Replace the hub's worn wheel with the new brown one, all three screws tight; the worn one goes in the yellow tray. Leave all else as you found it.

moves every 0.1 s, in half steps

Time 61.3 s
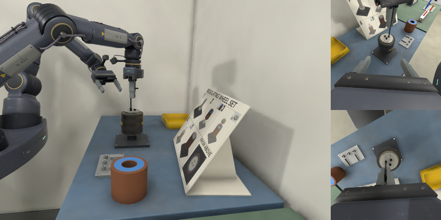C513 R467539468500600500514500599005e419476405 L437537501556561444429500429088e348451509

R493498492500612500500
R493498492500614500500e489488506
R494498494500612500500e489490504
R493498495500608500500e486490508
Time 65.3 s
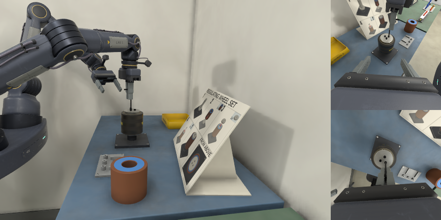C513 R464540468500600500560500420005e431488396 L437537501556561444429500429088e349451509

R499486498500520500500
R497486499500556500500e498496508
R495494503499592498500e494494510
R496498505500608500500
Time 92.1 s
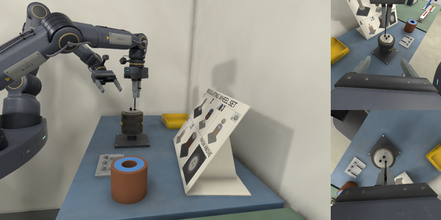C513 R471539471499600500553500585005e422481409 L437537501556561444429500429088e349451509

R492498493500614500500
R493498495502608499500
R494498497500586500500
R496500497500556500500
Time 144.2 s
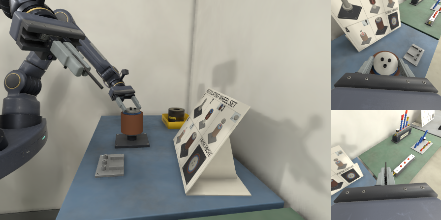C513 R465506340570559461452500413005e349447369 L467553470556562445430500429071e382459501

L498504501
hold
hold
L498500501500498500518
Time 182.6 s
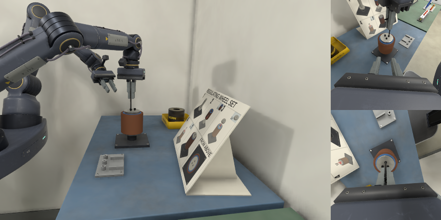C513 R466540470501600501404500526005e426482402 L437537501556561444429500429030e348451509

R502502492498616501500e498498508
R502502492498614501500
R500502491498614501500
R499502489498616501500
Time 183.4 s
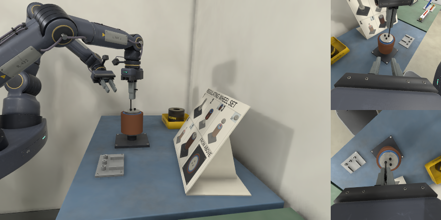C513 R467540468500600500544500590005e421477404 L437537501556561444429500429030e348451509

R493502492500616500500
R492502493500616500500
R491502496500616500500
R492502498500608500500
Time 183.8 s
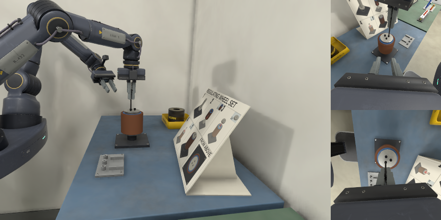C513 R466540467500600500594500534005e417474405 L437537501556561444429500429030e349451509

R495502498500566500500
R496502497500526500500
hold
hold
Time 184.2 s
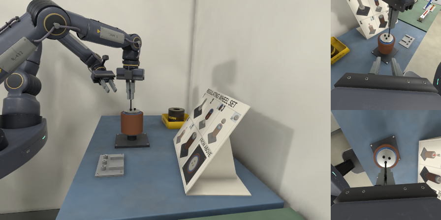C513 R465540467500600500600500493005e416473406 L437537501556561444429500429030e349451509

R499494498500492500500
R499486498500480500500
R502486499500444500500e512510493
R502494499500406500500e519516489
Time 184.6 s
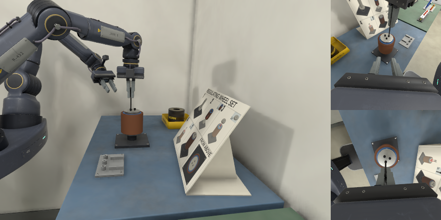C513 R466538467500600500599500514005e417473405 L437537501556561444429500429030e348451509

R504498500500390500500
R503498501500388500500
R501498502500388500500
R501498502500386500500
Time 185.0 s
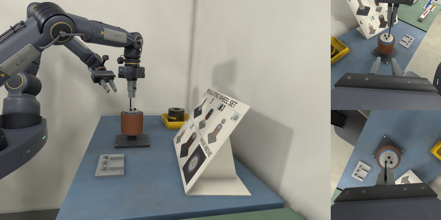C513 R466538467500600500563500577005e420476404 L437537501556561444429500429030e348451509

R500500504500390500500
R500500504500386500500e519520497
R497498504500388500500
R496498502500386500500
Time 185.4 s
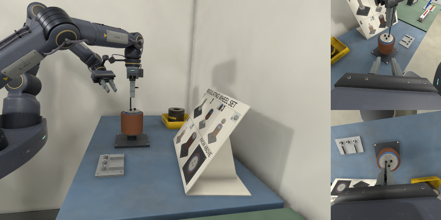C513 R467538469500600500474500596005e423480403 L437537501556561444429500429030e349451509

R495498503500388500500
R495498503500386500500
R494498501500386500500e513516495
R493500499500388500500
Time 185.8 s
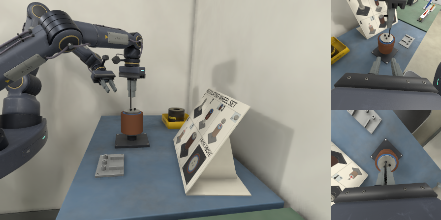C513 R466538470500600500410500544005e426482403 L437537501556561444429500429030e349451509

R492500498500386500500
R492498498500386500500
R492498498500386500500
R493498495500388500500e513516491
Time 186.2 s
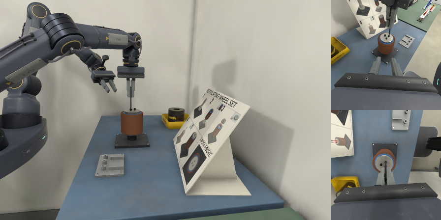C513 R465538470500600500408500461005e427484401 L437537501556561444429500429030e349451509

R494498494500386500500
R494500494500388500500
R493500492500386500500
R495498491500390500500
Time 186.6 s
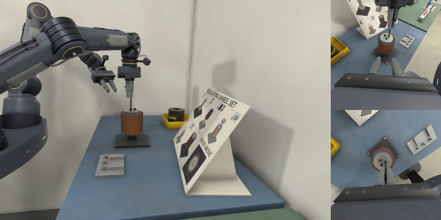C513 R464538469500600500459500409005e429486399 L437537501556561444429500429030e348451509

R500498491500388500500e512518489
R501498493500392500500
R499498494500416500500
R497500495500446500500
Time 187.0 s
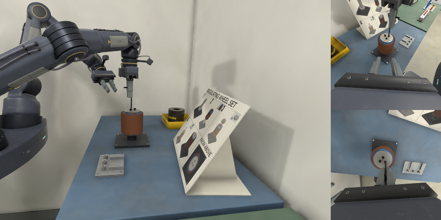C513 R464538468500600500543500410005e431489397 L437537501556561444429500429030e348451509

R498506496500470500500
R499512498500492500500
R499510498500508500500
R499504498500526500500
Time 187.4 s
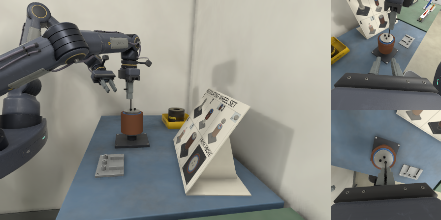C513 R464540468500600500553500415005e432490397 L437537501556561444429500429030e348451509

R498500501500562500500
R499500503500598500500e495494507
R499500503499616498500
R499500503499618498500
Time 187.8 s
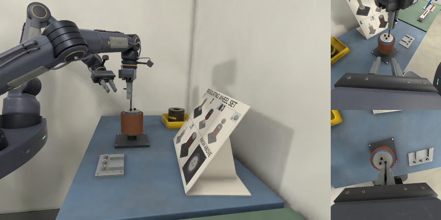C513 R464540469499600500492500400005e431488398 L437537501556561444429500429030e349451509

R501500502499616498500
R503500501499614498500e492494511
R504500500499616498500
R504500500500614500500
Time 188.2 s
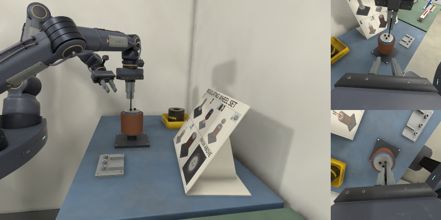C513 R464540470500600500425500434005e428486400 L437537501556561444429500429030e348451509

R505500497500616500500
R504500495497616499500
R504500495497614499500e494494510
R503500494498616501500
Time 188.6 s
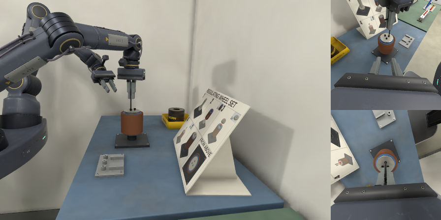C513 R466540470500600500401500516005e426483402 L437537501556561444429500429030e348451509

R504500491498616501500
R501500490498616501500
R500500491498614501500
R499500489498616501500e491492505
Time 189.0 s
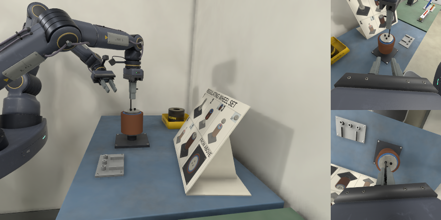C513 R467540469500600501449499586005e424480403 L437537501556561444429500429030e349451509

R497500490498616501500e490492503
R497500490498616501500e489488504
R495500491498614501500e488488507
R493500492500616500500e485486506
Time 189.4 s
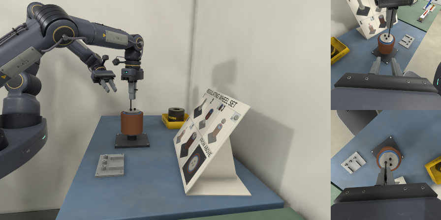C513 R467540468499600500544500590005e422477404 L437537501556561444429500429030e349451509

R492500493499616498500e483486507
R492500493500616500500e484484509
R493500495500616500500e485486510
R492500498500608500500
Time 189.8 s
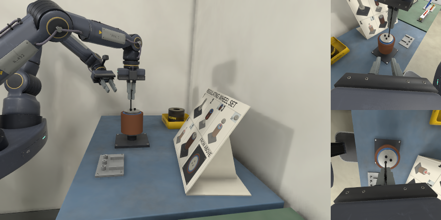C513 R466540467500600501597500524005e418474405 L437537501556561444429500429030e348451509

R495500498500566500500
R496500497500524500500
hold
R499500498
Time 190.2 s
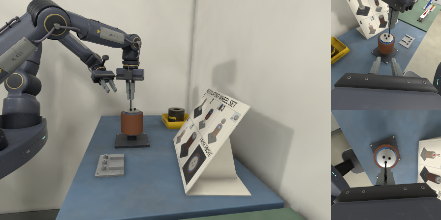C513 R465540467500600500600500494005e416473406 L437537501556561444429500429030e348451509

hold
hold
R499492498500494500500
R499486498500480500500
R501486497500444500500
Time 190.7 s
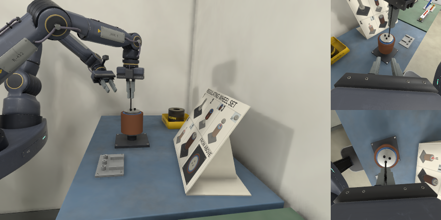C513 R465539467500600500600500505005e416473406 L437537501556561444429500429030e348451509

R504494498500408500500
R504498500500390500500
R504500500500388500500
R503498501500388500500e520520491
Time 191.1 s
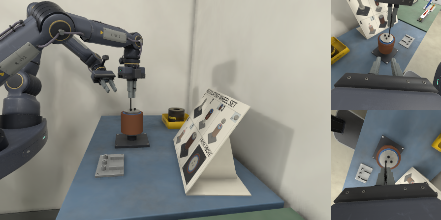C513 R467538467500600500564500577005e419475405 L437537501556561444429500429030e348451509

R502498504500388500500
R500498504501388502500
R497500504501386502500
R497498504500386500500
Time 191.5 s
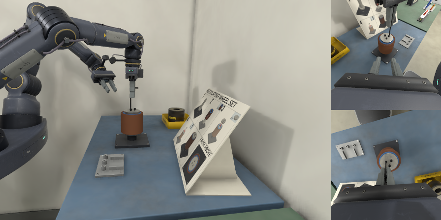C513 R467538468499600500495500600005e423479404 L437537501556561444429500429030e348451509

R497498504500386500500
R495498503500390500500e515516494
R494500501500390500500
R494500501500386500500
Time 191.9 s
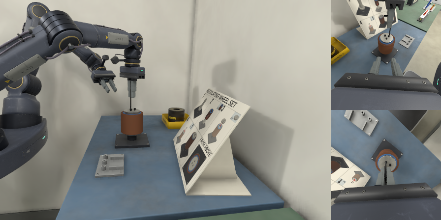C513 R466538470500600499421500561005e425482403 L437537501556561444429500429030e349451509

R494498501500388500500
R491498500500386500500
R492498498500388500500
R491498496500386500500e512514489
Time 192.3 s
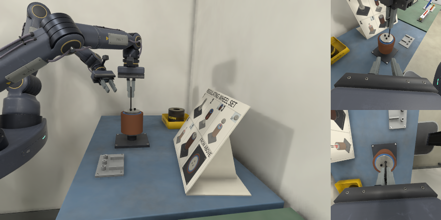C513 R465538470500600499404500470005e427483402 L437537501556561444429500429030e349451509

R493498495500390500500
R494500494500388500500
R493500492500386500500
R495498491501386502500
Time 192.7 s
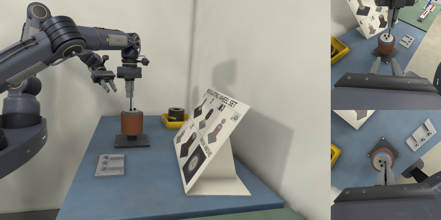C513 R464538469500600499459499409005e429486399 L437537501556561444429500429030e348451509

R498498492501386502500e512516489
R498498492500388500500e512518489
R498498492502392499500e510514490
R499498494500414500500e508514493
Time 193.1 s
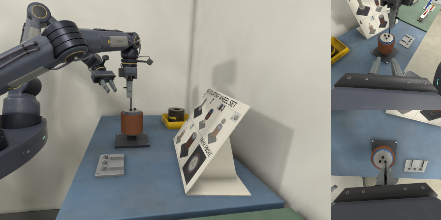C513 R464538468500600500538500408005e431489397 L437537501556561444429500429030e348451509

R499500494500446500500
R498506496500472500500
R499512498500492500500
R499510498500508500500
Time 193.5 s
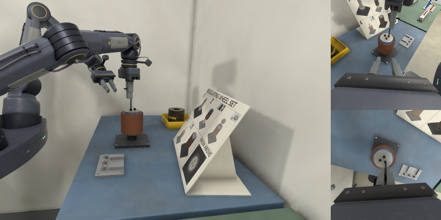C513 R464539467500600500554500416005e432490396 L437537501556561444429500429030e348451509

R498508501500526500500
R498508501500564500500
R497508504500598500500
R498508505500614500500
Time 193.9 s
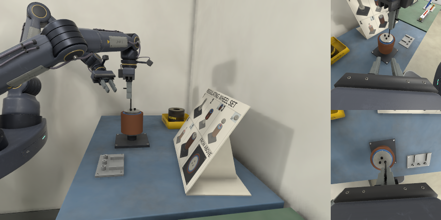C513 R464539468500600500503500400005e431488397 L437537501556561444429500429030e349451509

R500508504500616500500e494494510
R502508504500618500500e495496507
R504508503500620500500e494494510
R505508502499618498500e492492511
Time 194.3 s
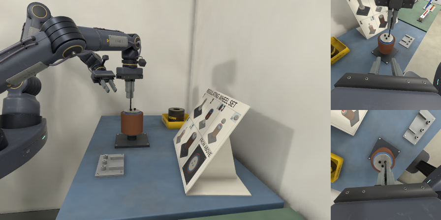C513 R464539470499600500433500426005e429486400 L437537501556561444429500429030e349451509

R506508499499618498500e492492511
R505506497500616500500e491492509
R504500495500616500500
R504500495497620499500
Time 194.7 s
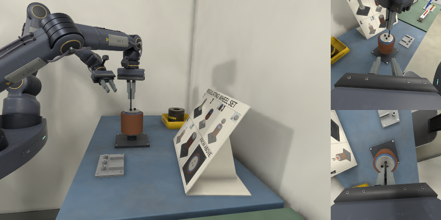C513 R466540470500600501401500514005e427484401 L437537501556561444429500429030e348451509

R503500494498616501500
R504500491498620501500e495494507
R501500490498616501500
R501500490498616501500
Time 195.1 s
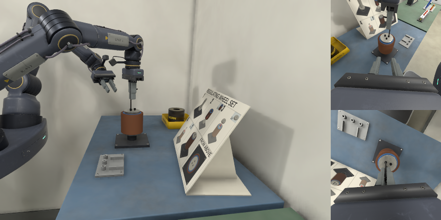C513 R467540470500600501439499579005e425481403 L437537501556561444429500429030e348451509

R499500489498618501500
R499500489498620501500
R497500490498616501500
R495500491498616501500e490490503
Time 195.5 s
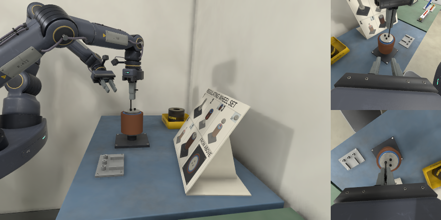C513 R467540468500600500533500594005e422478404 L437537501556561444429500429030e349451509

R493500492499616498500e489490501
R493500492500618500500e485486506
R492500493500614500500e484486509
R493500495500616500500
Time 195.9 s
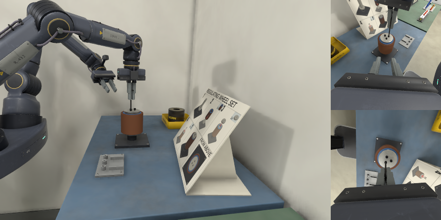C513 R466540467500600500594500534005e419475404 L437537501556561444429500429030e348451509

R493500495500610500500
R494500497500566500500
hold
hold
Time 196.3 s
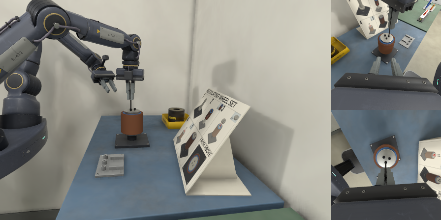C513 R465540467500600501600500494005e416472406 L437537501556561444429500429030e348451509

hold
R499492498498494501500
R501486497498482501500
R501486497500444500500
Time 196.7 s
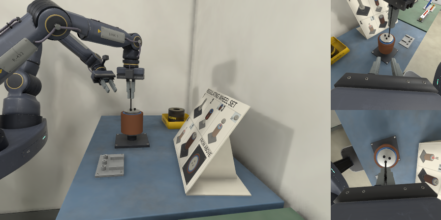C513 R465539467500600500600500500005e416473406 L437537501556561444429500429030e348451509

R504494498502406499500
R504498500500390500500
R504500500500388500500e521520493
R502498504500390500500
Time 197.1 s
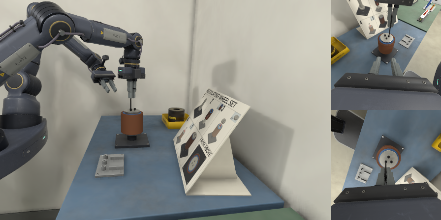C513 R467539467500600500564500577005e419476404 L437537501556561444429500429030e348451509

R502498504500388500500
R499498503500388500500
R499500503500388500500
R497498504500388500500e518518495
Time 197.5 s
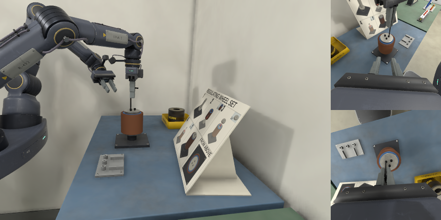C513 R467539469500600500484500599005e422479404 L437537501556561444429500429030e348451509

R496498505500388500500
R496500502500388500500
R494500501500386500500
R492498502500386500500
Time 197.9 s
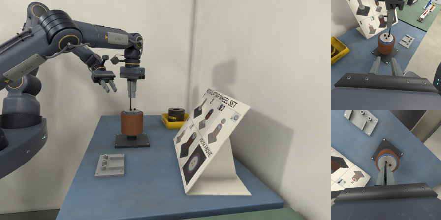C513 R466539470500600500421500561005e425481403 L437537501556561444429500429030e349451509

R491498500500388500500
R493498499500388500500e512516493
R492498498500388500500
R493500495500388500500
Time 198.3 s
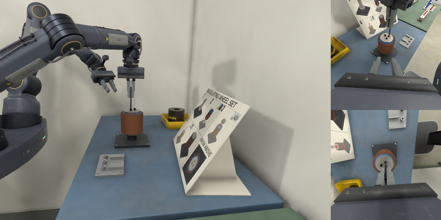C513 R465539470500600500402500481005e427484401 L437537501556561444429500429030e348451509

R493498495500388500500
R494498494500386500500
R494498494500386500500e512516489
R496498493500388500500
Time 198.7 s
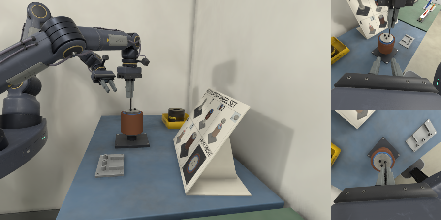C513 R464538469500600500459500409005e429486399 L437537501556561444429500429030e348451509

R496500493500388500500
R498500492500386500500
R498498492500394500500
R499498494500416500500e510514493
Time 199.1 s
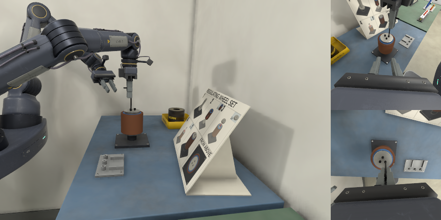C513 R464538468500600500538499408005e431488397 L437537501556561444429500429030e348451509

R499500494500444500500
R500506496500472500500
R499512498
R499510498500510500500
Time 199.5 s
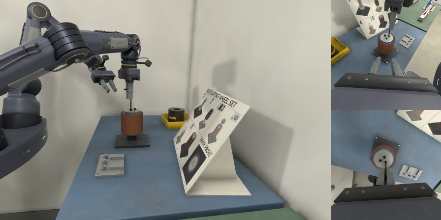C513 R464540468500600500554500416005e432490396 L437537501556561444429500429030e349451509

R499504498500526500500
R497500499500562500500
R498500501500598500500
R499500503499614498500e491492509
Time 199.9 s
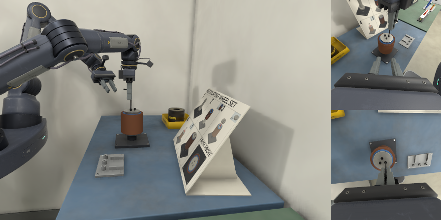C513 R464540468500600500514500401005e431488397 L437537501556561444429500429030e349451509

R499502503499616498500
R501500502500618500500
R503500501500618500500
R504500500497616499500e492494515
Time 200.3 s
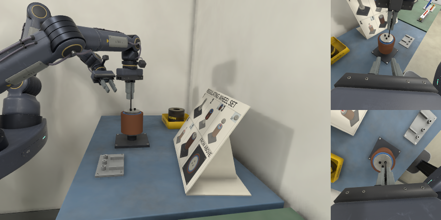C513 R464540470500600501425500434005e429486399 L437537501556561444429500429030e348451509

R504502500497616499500
R505502497498618501500
R504500495500616500500
R504502495497616499500
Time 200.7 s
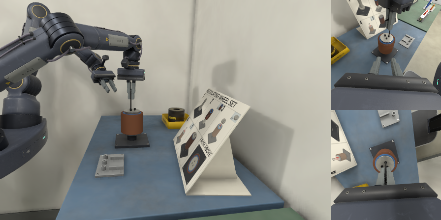C513 R465540470500600501400500505005e427483401 L437537501556561444429500429030e348451509

R503502494497616499500e494494510
R504500491498618501500
R503500489500618500500
R501500490498614501500
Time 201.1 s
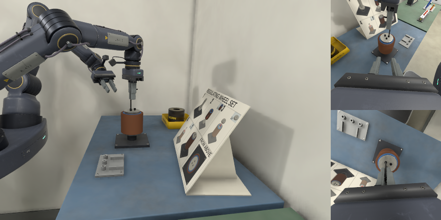C513 R467540469500600501449499586005e425481402 L437537501556561444429500429030e349451509

R500500491498614501500
R497500490498618501500
R497500490498614501500e490490503
R495500491498616501500e490492503
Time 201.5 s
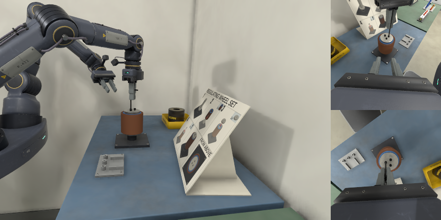C513 R467540468500600500533500594005e422478404 L437537501556561444429500429030e349451509

R495500491500614500500e487488505
R493500492500618500500e485486506
R492500493500618500500e484486509
R493500495498616501500e483486511
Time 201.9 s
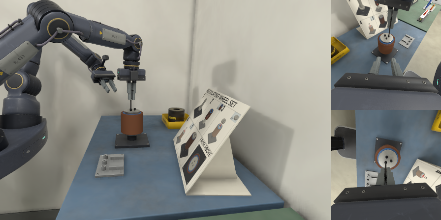C513 R466540467500600501590500544005e418475404 L437537501556561444429500429030e348451509

R493500495498606501500e486488512
R494500497499568498500e490494507
R496500497499526498500
hold
